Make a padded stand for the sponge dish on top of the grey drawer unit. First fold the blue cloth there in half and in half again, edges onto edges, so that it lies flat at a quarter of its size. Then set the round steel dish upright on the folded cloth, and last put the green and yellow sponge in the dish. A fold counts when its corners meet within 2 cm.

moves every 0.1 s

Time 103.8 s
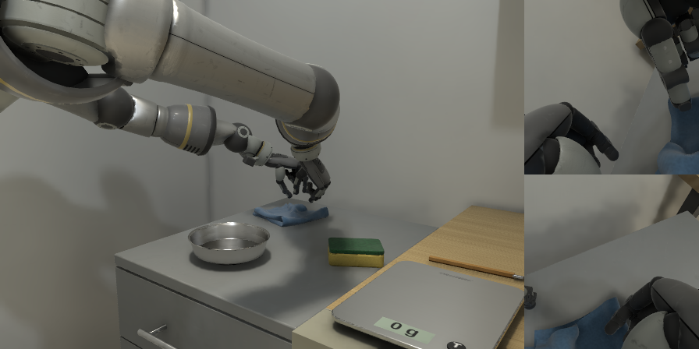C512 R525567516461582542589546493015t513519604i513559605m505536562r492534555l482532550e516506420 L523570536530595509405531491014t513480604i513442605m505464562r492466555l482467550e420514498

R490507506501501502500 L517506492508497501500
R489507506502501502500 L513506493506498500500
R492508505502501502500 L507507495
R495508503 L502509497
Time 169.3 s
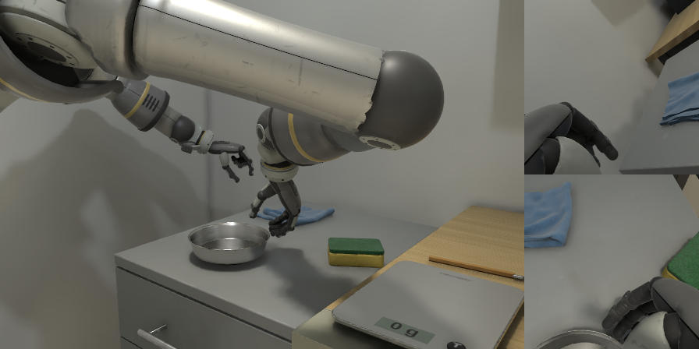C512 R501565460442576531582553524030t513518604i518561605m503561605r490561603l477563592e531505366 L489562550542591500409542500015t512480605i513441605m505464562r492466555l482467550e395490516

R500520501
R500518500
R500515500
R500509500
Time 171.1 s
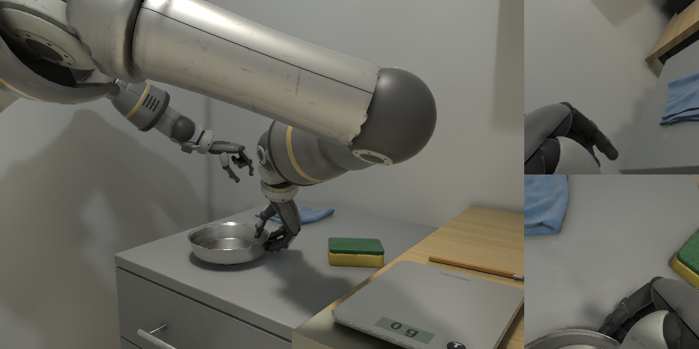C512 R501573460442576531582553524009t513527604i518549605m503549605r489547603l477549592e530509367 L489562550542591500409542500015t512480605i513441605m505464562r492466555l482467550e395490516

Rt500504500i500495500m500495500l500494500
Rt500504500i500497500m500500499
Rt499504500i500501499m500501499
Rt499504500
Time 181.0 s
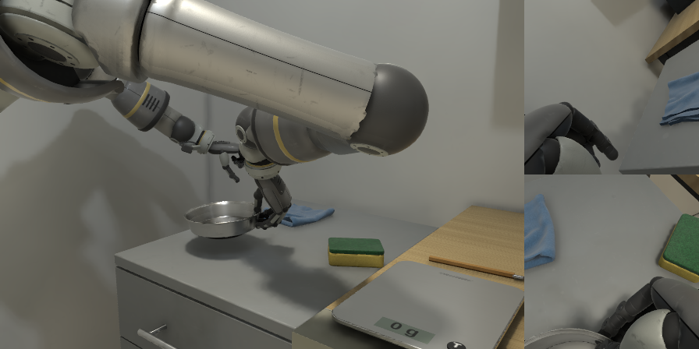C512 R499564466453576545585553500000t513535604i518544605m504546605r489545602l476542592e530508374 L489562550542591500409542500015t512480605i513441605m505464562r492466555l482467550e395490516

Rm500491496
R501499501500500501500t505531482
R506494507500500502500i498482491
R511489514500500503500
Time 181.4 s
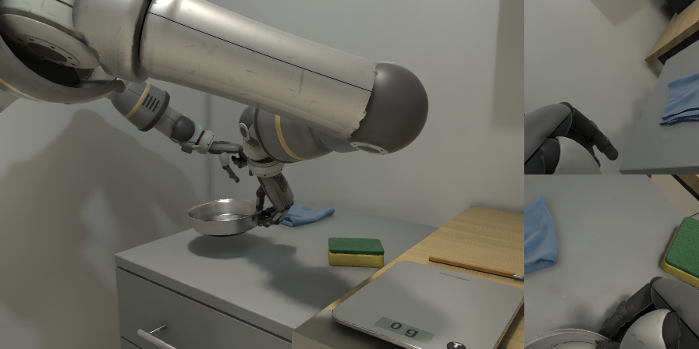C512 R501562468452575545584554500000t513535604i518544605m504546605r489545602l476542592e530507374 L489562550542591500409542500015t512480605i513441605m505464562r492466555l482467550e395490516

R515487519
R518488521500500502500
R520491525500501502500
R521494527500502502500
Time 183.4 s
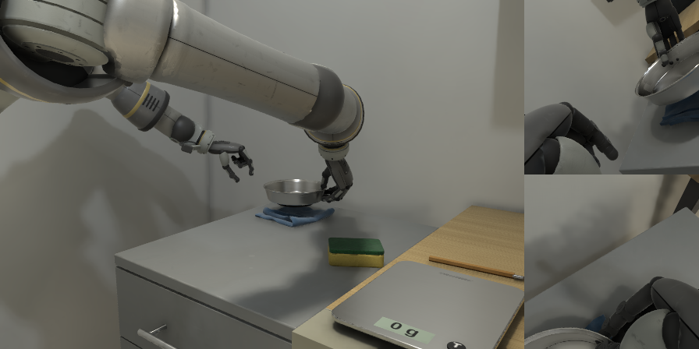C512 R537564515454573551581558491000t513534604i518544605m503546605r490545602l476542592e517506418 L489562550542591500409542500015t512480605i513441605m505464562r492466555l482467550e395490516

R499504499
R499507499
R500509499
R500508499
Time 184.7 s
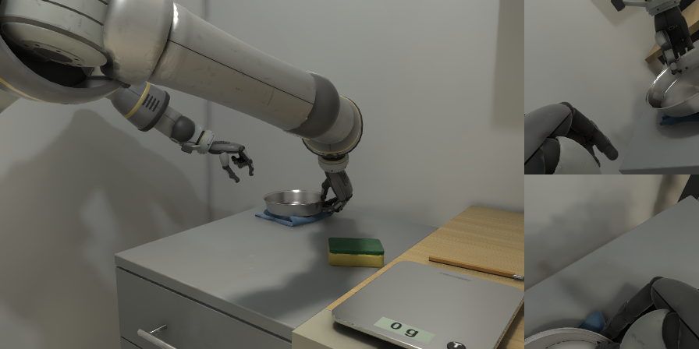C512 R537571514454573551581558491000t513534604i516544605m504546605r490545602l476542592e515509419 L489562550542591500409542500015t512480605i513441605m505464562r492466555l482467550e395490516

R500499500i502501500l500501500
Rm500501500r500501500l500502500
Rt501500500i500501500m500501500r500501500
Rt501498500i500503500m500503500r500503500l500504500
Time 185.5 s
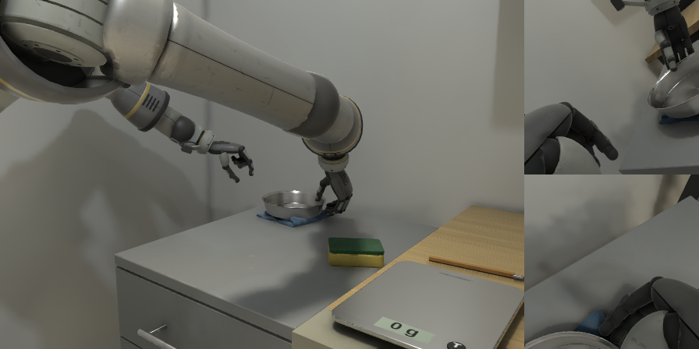C512 R537570514454573551581558491021t513523604i518556605m503557605r490555602l476555592e515509419 L489562550542591500409542500015t512480605i513441605m505464562r492466555l482467550e395490516

Rl501506500
hold
hold
Rl500501500
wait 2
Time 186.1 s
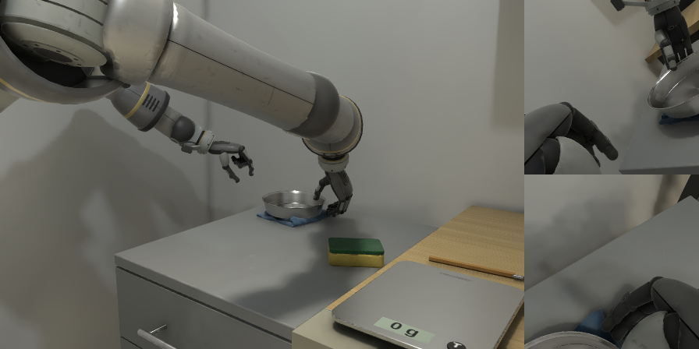C512 R537570514454573551581558491027t513520604i518559605m503559605r490559602l477561592e515509419 L489562550542591500409542500015t512480605i513441605m505464562r492466555l482467550e395490516

R500489500t500496500i500503500m500503500r500504500l500504500 L503498500498499502500
R500477499t500493500i500507500m500507500r500507500l500507500 L506495501495497504500
R501467492500500500500t500490500i500510500m500510500r500510500l500509500 L509492501493495505500e514491497
R500465485499499500500t500489500i500511500m500511500r500511500l500511500 L511491501491494507500e517490496
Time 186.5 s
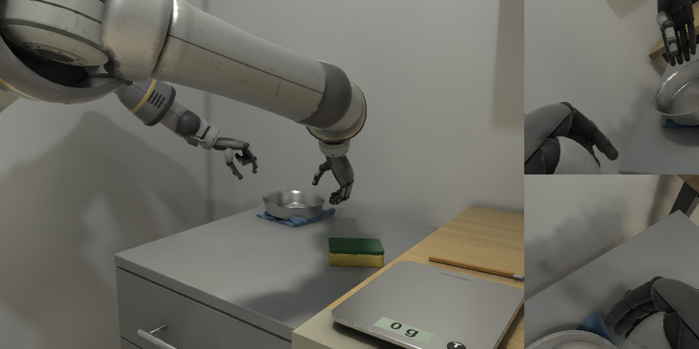C512 R537560511454573551581558491042t513512604i518567606m503567605r490567602l477569592e519505415 L491560550537593494407536491015t512480605i513441605m505464562r492466555l482467550e399487516

R501475484499494497500t500488500i500511500m500511500r500511500l500511499 L512491501489493508500e522489494
R501490487500489494500t500488500i500511500m500511500r500511500l500510498 L514490502488493509500e526489491
R500498490500486492500t500488500i500511500m500511500r500511500l500508497 L514490503488492509500e527492490
R500499491500484492500t500489500i500509500m500510500r500510500l500507497 L514489502488492509500e526496489
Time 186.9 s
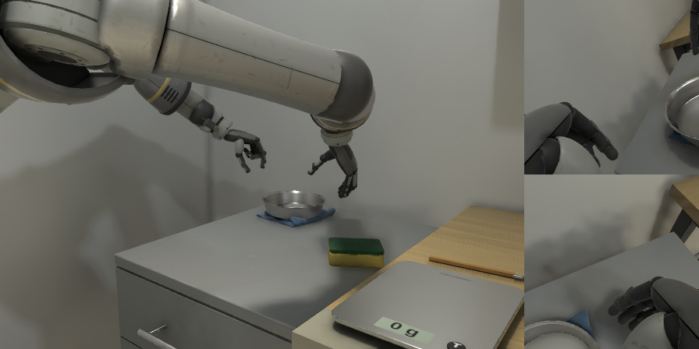C512 R537556506453577543587550505071t513497605i518581606m503581605r490581603l477581589e524502408 L497556551526595481405521476015t512480605i513441605m505464562r492466555l482467550e410483512

R501499488499484492500i500507500m500507500l500506497 L513490502489493508500e523501488
R501501482499484491500 L511491501491494507500e521505489
R501502480500484491500 L508494501493495506500e515507491
R501501480500484491500 L505496501496497504500
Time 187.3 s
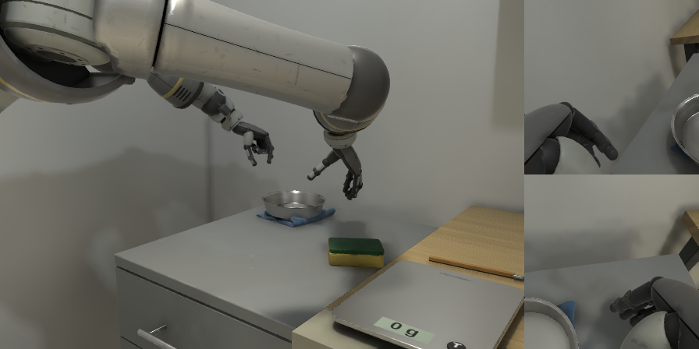C512 R538556499455583532589539523080t513492604i518585606m503586605r490586603l477584588e527501400 L500553551519594472406509467015t512480605i513441605m505464562r492466555l482467550e418485508

R500501480499484492500 L503498500498499502500
R500501480499484492500 L501499500499499500500
R501501480499484491500 L500500500
R501501480500484491500
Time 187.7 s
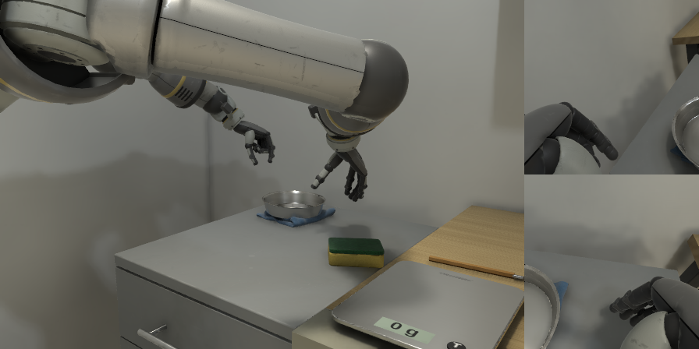C512 R538557489461590519584527547080t513492604i518584606m503586605r490586603l477584588e530500391 L501552551518594470406507465015t512480605i513441605m505464562r492466555l482467550e420486507

R501501479500485492500
R501502479499485492500
R500501480499484491500
R500501480500484491500r500501500
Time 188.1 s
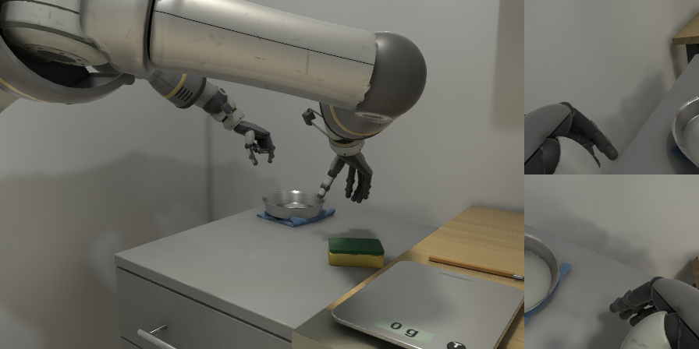C512 R539557480470595511574516566080t513492604i518584606m503586605r490586603l477584588e532499382 L501552551518594470406507465015t512480605i513441605m505464562r492466555l482467550e420486507

R500501479500484492500
R500502479499484492500
R500502480499484491500
R500501480499485491500
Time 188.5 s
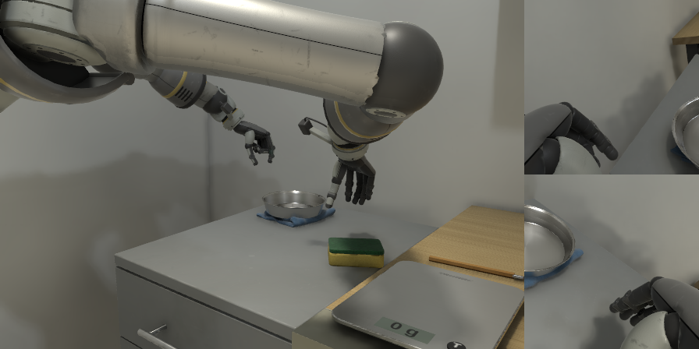C512 R539558472479598504560509580080t513492604i518584606m503586605r490587603l477584588e533498373 L501552551518594470406507465015t512480605i513441605m505464562r492466555l482467550e420486507

R500501479499485492500
R500501479500484492500
R500502479500484491500
R500502479499484491500
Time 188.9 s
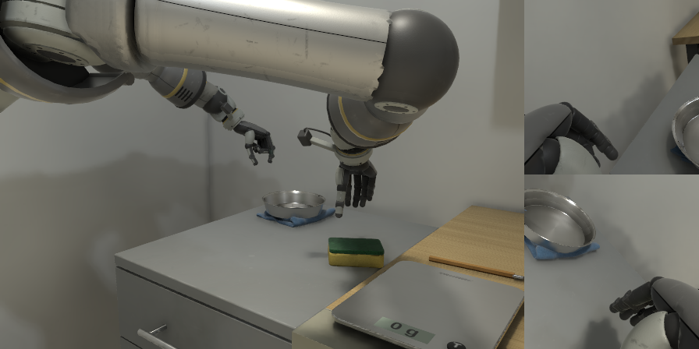C512 R539559461494600500538502593080t513492604i518584606m503586605r490587603l477584588e533496364 L501552551518594470406507465015t512480605i513441605m505464562r492466555l482467550e420486507

R500501479499484492500
R500501479500485492500
R500502481500486492500
R500502483499487493500
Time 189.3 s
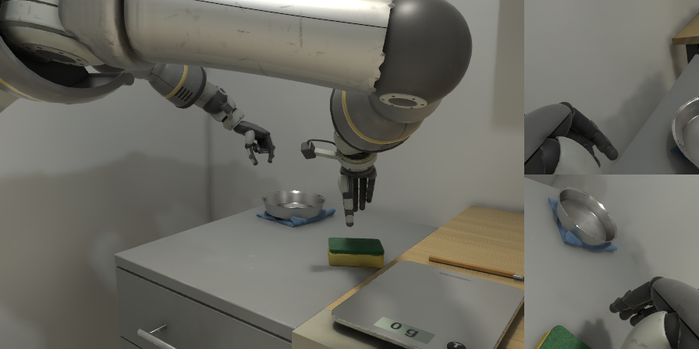C512 R540559453506600499516500599080t513492604i518584606m503586605r490587603l477584588e532494355 L501552551518594470406507465015t512480605i513441605m505464562r492466555l482467550e420486507

R500501487499490495500
R500500491500494497500
R500500496500497498500
hold
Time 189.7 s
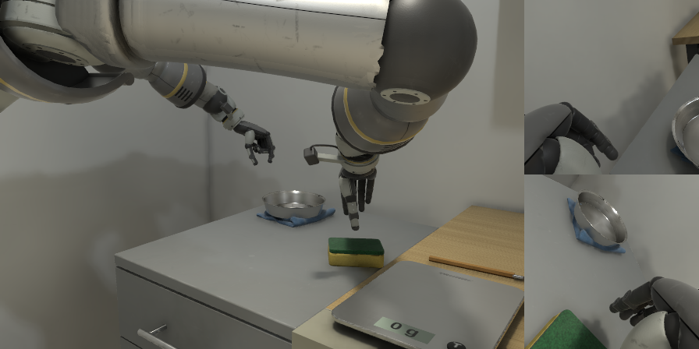C512 R540559449511599499508500600080t513492604i518584606m503586605r490587603l477584588e531493352 L501552551518594470406507465015t512480605i513441605m505464562r492466555l482467550e420486507

hold
R500500500
R500501500
R500507501
R500515501500501500500e501502506
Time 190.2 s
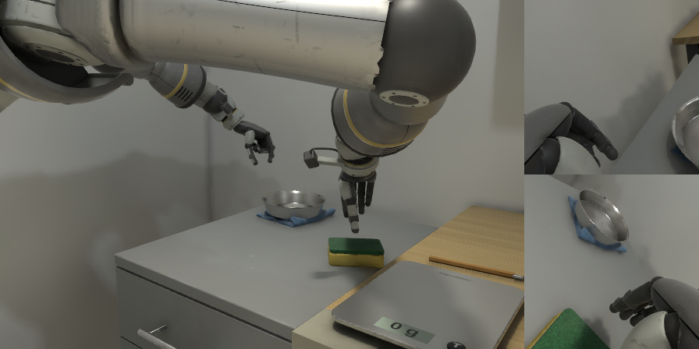C512 R540562449511599499508500600080t513492604i518584606m503586605r490587603l477584588e531493352 L501552551518594470406507465015t512480605i513441605m505464562r492466555l482467550e420486507

R500519501
R500520502500501500500
R500521501
R500519500
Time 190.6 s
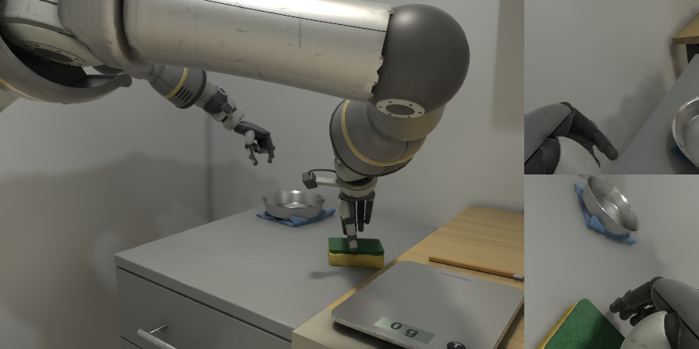C512 R540569450511599499510500600080t513492604i518584606m503586605r490587603l477584588e531496355 L501552551518594470406507465015t512480605i513441605m505464562r492466555l482467550e420486507

R500516500
R499513500
R500507500
hold
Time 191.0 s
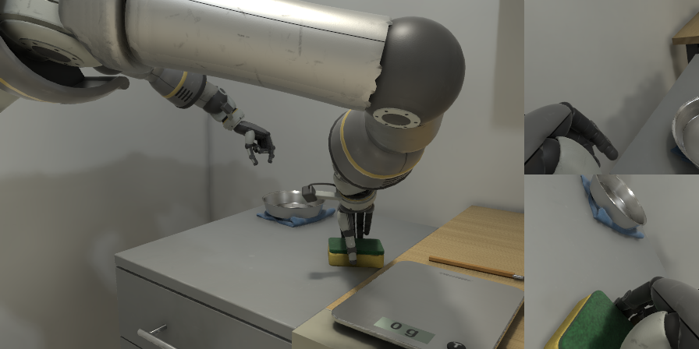C512 R540575450511599499510500600080t513492604i518584606m503586605r490587603l477584588e531498356 L501552551518594470406507465015t512480605i513441605m505464562r492466555l482467550e420486507

R500500500
hold
Rt500503500m500498500r500499500l500498501
Rt500507500i500498499m500495500r500496500l500495502
Rt500509500i500494499m500492500r500493500l500493503
Rt500510500i500492499m500490500r500490500l500492503
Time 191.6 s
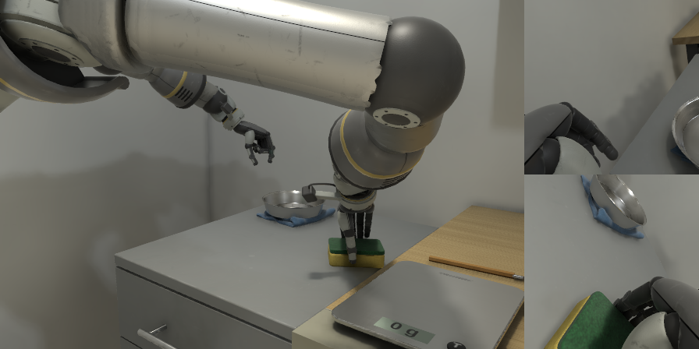C512 R540575450511599499510500600067t513500604i517579607m503580605r490581603l478577591e531498356 L501552551518594470406507465015t512480605i513441605m505464562r492466555l482467550e420486507

Rt500511500m500489500r500489500l499495501
Rt500506500i500494499m500489500r500489500l499496500
Rt500507500i500494500m500495500r500496500l499498499
Ri500494500m500495500r500496500
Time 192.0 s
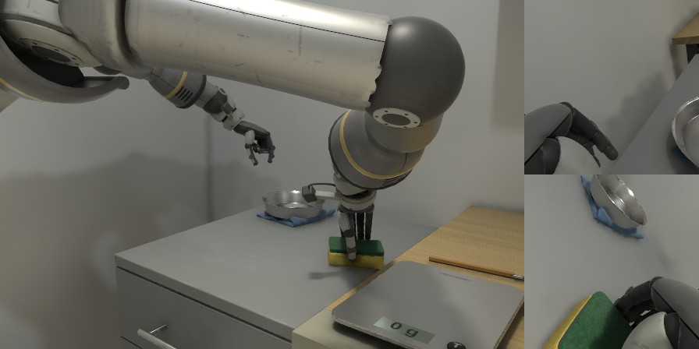C512 R540575450511599499510500600055t513505604i517573605m503572606r490571603l477570593e531498356 L501552551518594470406507465015t512480605i513441605m505464562r492466555l482467550e420486507

Ri500494500r500497500
Rt499502500i500499500m500499499r500496500l500499500
Rt500507500i500497500m500498499r500495500l500497500
Rt500512500i500495500m500497500l500496500
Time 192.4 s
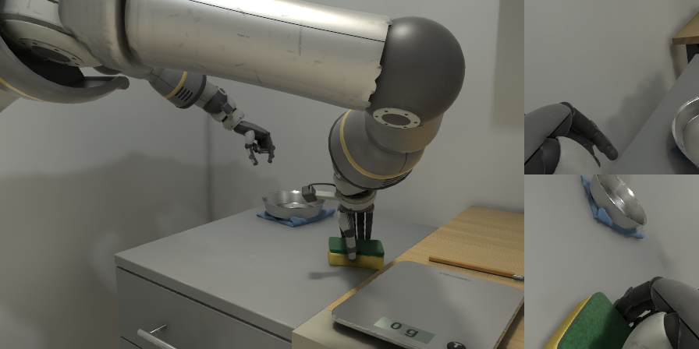C512 R540575450511599499510500600054t513505604i517572605m503571605r490569603l477569592e531498356 L501552551518594470406507465015t512480605i513441605m505464562r492466555l482467550e420486507

Rt500515499i500493500m500496500
Rt500514499i500493500r500497499
Rt500513499i500493500m500496500r500496499l500498500
Rt500512499i500492500m500495500r500495500l500497500
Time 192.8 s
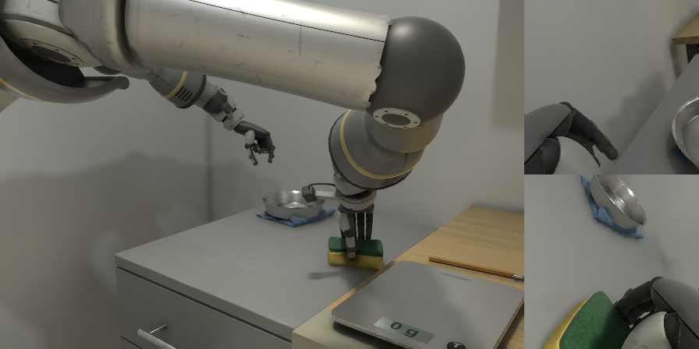C512 R540575450511599499510500600043t514512604i517568605m503568605r489566602l477566591e531498356 L501552551518594470406507465015t512480605i513441605m505464562r492466555l482467550e420486507

Rt499510499i500494499r500495500l500497500
R500498500t499507499r500495500l500496500
R500490500t499505500i500497500r500495500
R500480500t499504500
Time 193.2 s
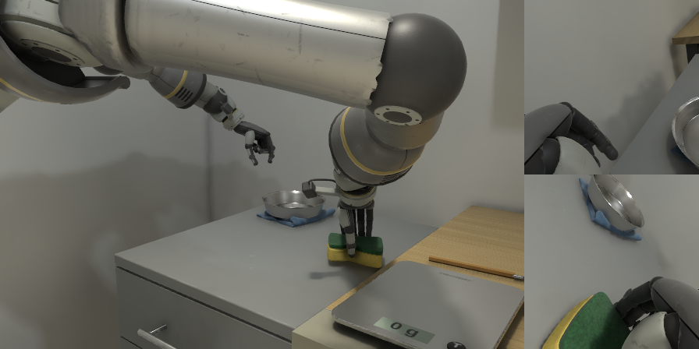C512 R540573450511599499509500600042t514511604i517566605m503566605r489564603l476563591e531498356 L501552551518594470406507465015t512480605i513441605m505464562r492466555l482467550e420486507

R500469500t499504500i500498500
R500462502m501499500
R497463510t499505500
R493469520500501500500t499505500i500498500
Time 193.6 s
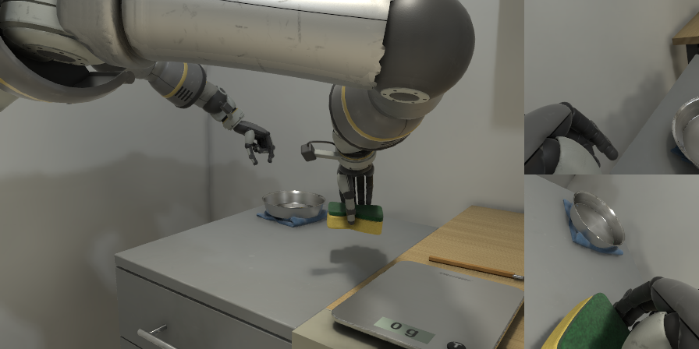C512 R539557453511599499510500600045t514508605i517567605m503566606r489563603l476563591e532493354 L501552551518594470406507465015t512480605i513441605m505464562r492466555l482467550e420486507

R488481534500504500500
R486493543500506500500t499507499i500497500e506503542
R484499548500506500500t499512499i500495500m500498499
R484500549500506500500t499514498i500494499m500497499
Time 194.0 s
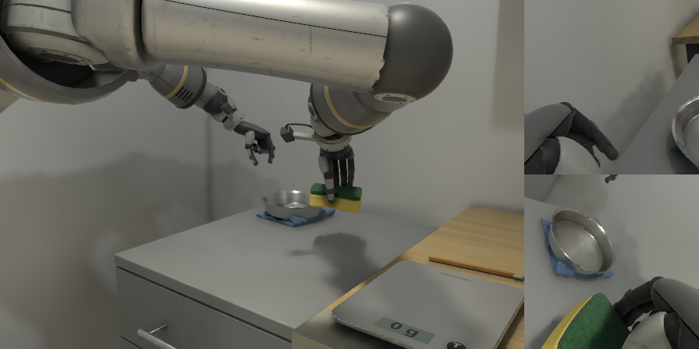C512 R534554469511599498517500599045t514508605i517567606m504566606r489563603l476563591e534494370 L501552551518594470406507465015t512480605i513441605m505464562r492466555l482467550e420486507

R483501549500505500500t499512499
R483501549500505500500t499508500i500497500m500498500
R483501549500505500500t499506500m500499500
R483500548500505500500t499505500
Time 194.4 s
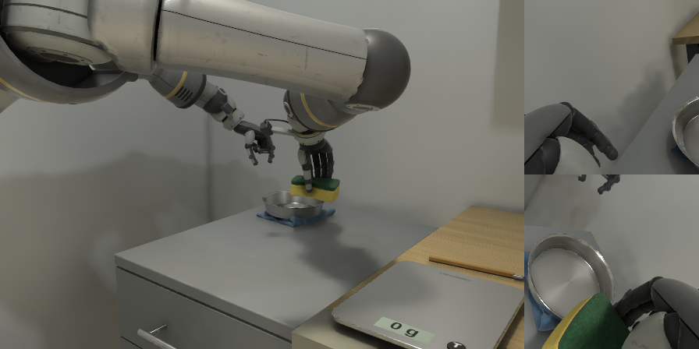C512 R525554493510599497525501597043t514510605i517566606m503565605r489563603l476563591e531497392 L501552551518594470406507465015t512480605i513441605m505464562r492466555l482467550e419486507

R484500547501505499500i500498500
R485500545501505499500t499505500
R487502537500505500500m500499500
R489503530500505500500t499505500
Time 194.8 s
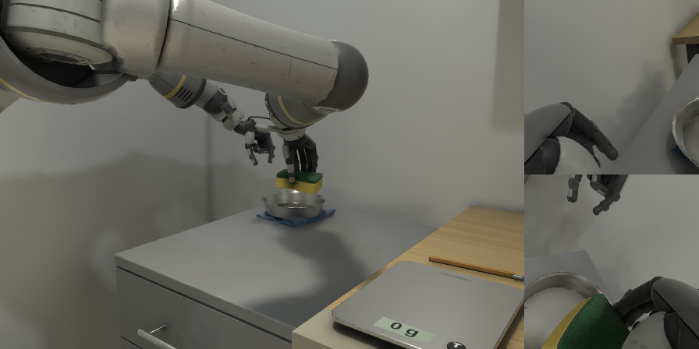C512 R519555510510599496533501594045t514508605i517567606m503565606r489563603l476562591e523499411 L501552551518594470406507465015t512480605i513441605m505464562r492466555l482467550e420486507

R492507522
R494512516t499509499i500496499m500498499
R497517509t499513498i500495499m500497499
R499520505t499514498i500494499
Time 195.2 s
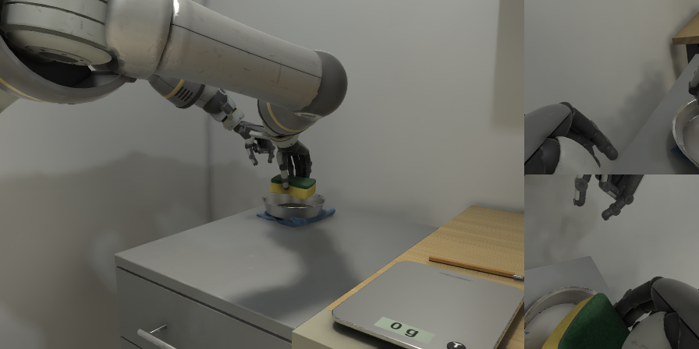C512 R517560517510599496534500594042t514510605i517566605m503565605r489563603l476562591e518502419 L501552551518594470406507465015t512480605i513441605m505464562r492466555l482467550e420486507

R500521502t499511499i500496500
R499521501t499507500i500497500m500499500
R500519500t499505500l501499500
R501516500t499505500i500498500
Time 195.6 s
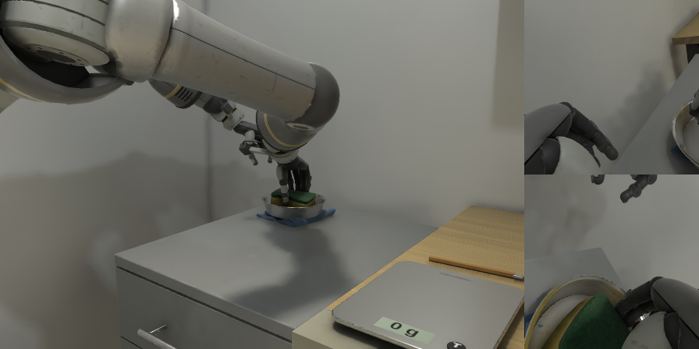C512 R517569517510599496534500594043t514510605i517566605m503565605r489563603l477562591e515506420 L501552551518594470406507465015t512480605i513441605m505464562r492466555l482467550e420486507

R500510499t499505500
Rl500499500
R500500500t499505500
Ri500498500
Rm500499500
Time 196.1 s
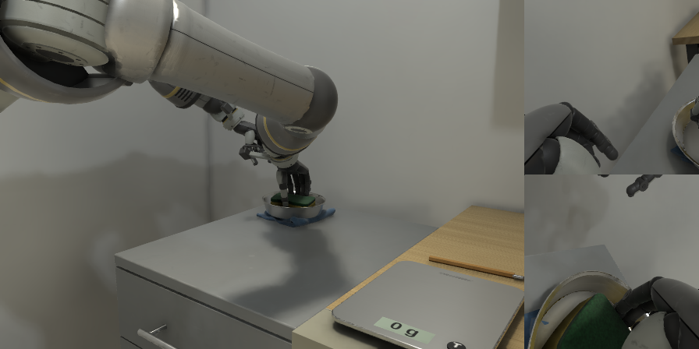C512 R517570517510599496534500594045t514508605i517567606m503565605r489563603l477562592e515507420 L501552551518594470406507465015t512480605i513441605m505464562r492466555l482467550e420486507

Rt499502500i500502500m500503500r500502500l500504501
Rt499496500i500508500m500510500r500511500l500512500
Rt499492500i500512500m500513500r500516499l500517498
Rt499492499i501510499m501511499r501514499l500514497
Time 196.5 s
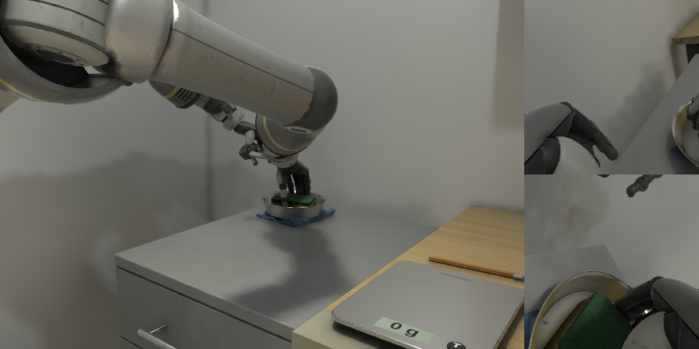C512 R517570517510599496534500594062t513502605i517577606m503576606r489575603l477576591e515507420 L501552551518594470406507465015t512480605i513441605m505464562r492466555l482467550e420486507

Rt499494499r501510499
Rt500497500i500502500m500503500r500503500
Rt500499500m500501500
Rt500501500r500499500
Rm500499500
hold
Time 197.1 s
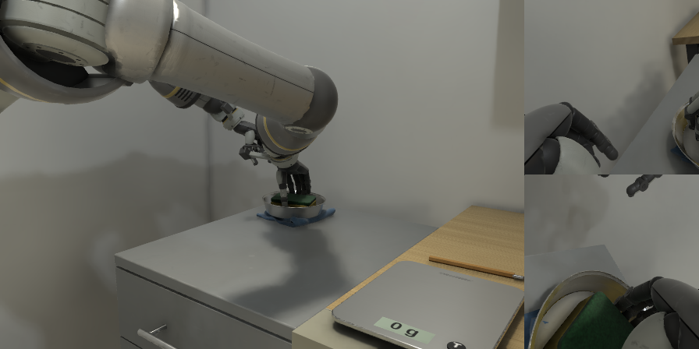C512 R517570517510599496534500594069t513498604i517580606m503580605r490580602l477581589e515507420 L501552551518594470406507465015t512480605i513441605m505464562r492466555l482467550e420486507

R500498500
R500490500
R500479500
R500466499
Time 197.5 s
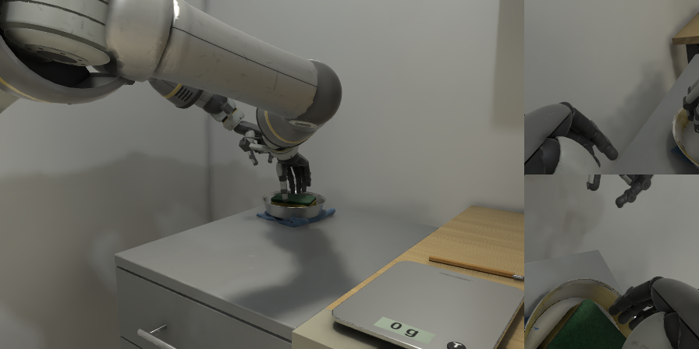C512 R517566517510599496534500594069t513499604i517580606m503580605r490580602l477581589e516505420 L501552551518594470406507465015t512480605i513441605m505464562r492466555l482467550e419486507

R500458496
R500454488
R500455479
R501458471
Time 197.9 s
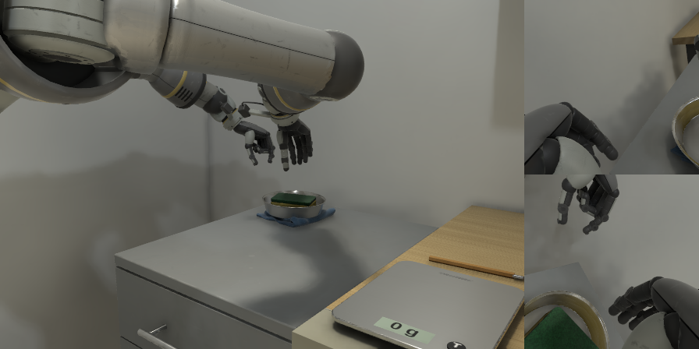C512 R517545510510599497534500594069t512499604i517580606m503580605r490580602l477581589e522496414 L501552551518594470406507466015t512480605i513441605m505464562r492466555l482467550e420486507

R501462466
R500467466
R500471470
R500478478
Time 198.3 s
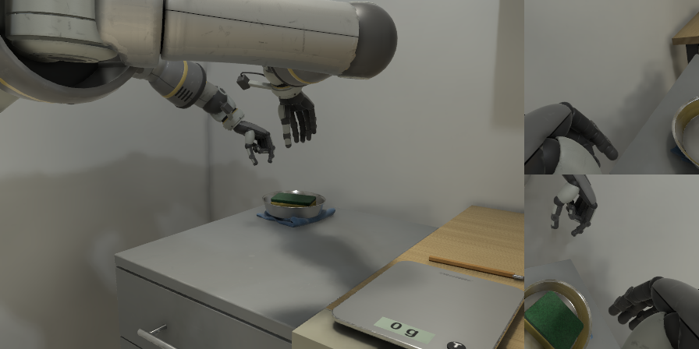C512 R517532498510599497534500594069t512499604i517580606m503580605r490580602l477581589e529488402 L501552551518594470406507465015t512480605i513441605m505464562r492466555l482467550e420486507

R500485485
R500492493
R500498498
hold
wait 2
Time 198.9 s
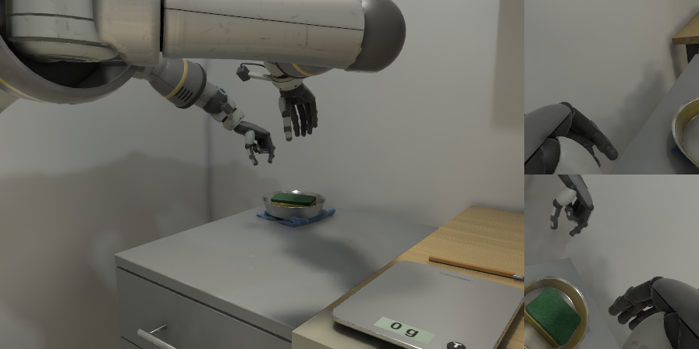C512 R517528494510599496534500594069t512499604i517580606m503580605r490580602l477581589e531486398 L501552551518594470406507466015t512480605i513441605m505464562r492466555l482467550e420486507

L493494497502500500500t501502500i500499500
L486487493504500499500t501505500i500495500e471465515
L478477490506499498500t500508500i500492500e458459518
L473474486506499498500t500510500i500490500e453460515
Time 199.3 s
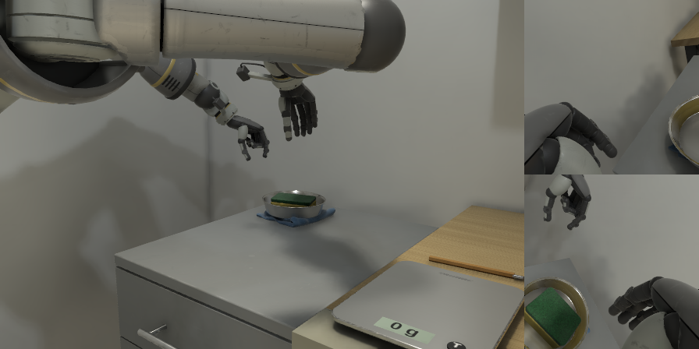C512 R517528494510599496534500594069t512499604i517580606m503580605r490580602l477581589e531486398 L496547549519595475407510465021t513484605i513436605m505464562r492466555l482467550e409474512

L473472485507500498500t500509500i500492500e456461509
L475476484507500498500
L480480488505500499500
L485486492503500499500i500499500
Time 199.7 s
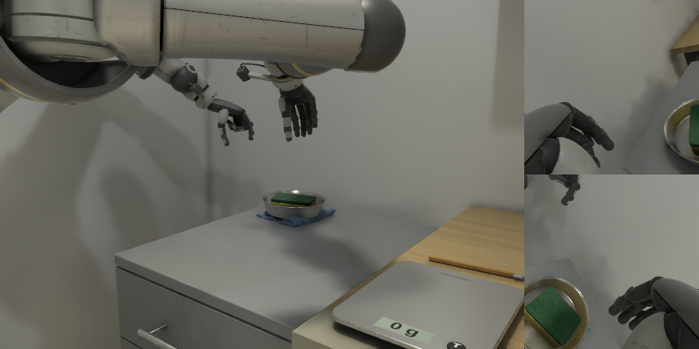C512 R517528494510599496534500594069t512499604i517580606m503580605r490580602l477581589e531486398 L485536543523596485407516466034t513493605i513429605m505464562r492466555l482467550e393459514

L492494496
L497499499
hold
hold
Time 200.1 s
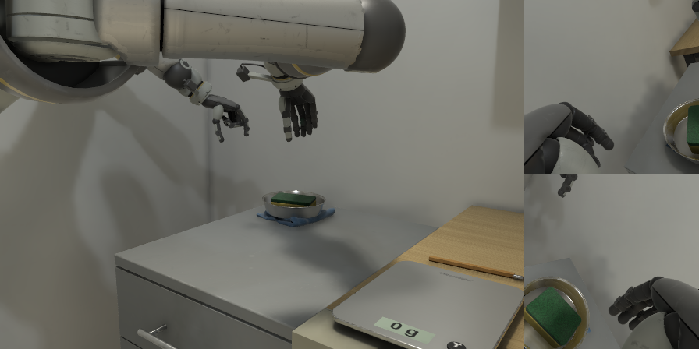C512 R517528494510599496534500594069t512499604i517580606m503580605r490580602l477581589e531486398 L483535542523596486408517466034t513493605i513428605m505464562r492466555l482467550e390457514

hold
hold
hold
hold
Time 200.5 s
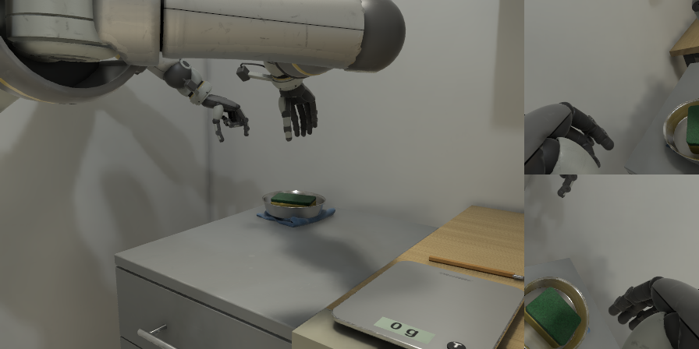C512 R517528494510599496534500594069t512499604i517580606m503580605r490580602l477581589e531486398 L483535542523596486408517466034t513493605i513428605m505464562r492466555l482467550e390457514

hold
hold
hold
hold
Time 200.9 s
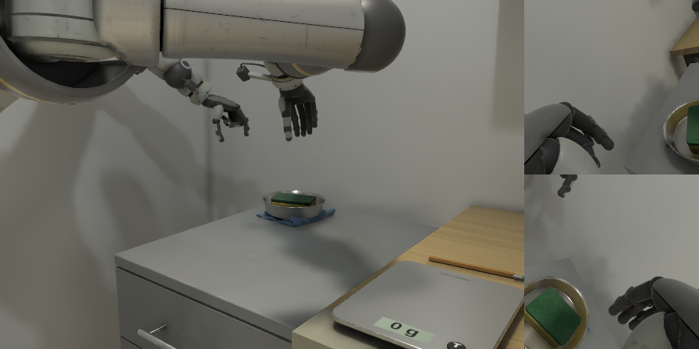C512 R517528494510599496534500594069t512499604i517580606m503580605r490580602l477581589e531486398 L483535542523596486408517466034t513493605i513428605m505464562r492466555l482467550e390457514

done
